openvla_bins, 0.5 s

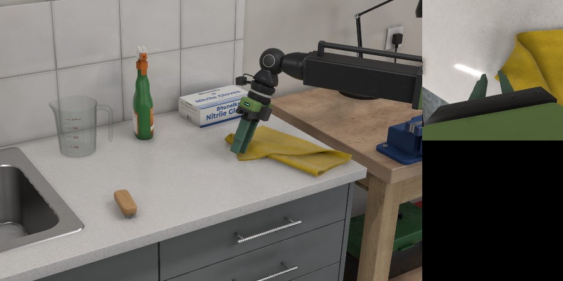R 77 22 1944, -35 92 19, 48 0 88, 31. Camera 1777, 2 -91 -42

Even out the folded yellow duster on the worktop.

130 139 131 171 147 73 71
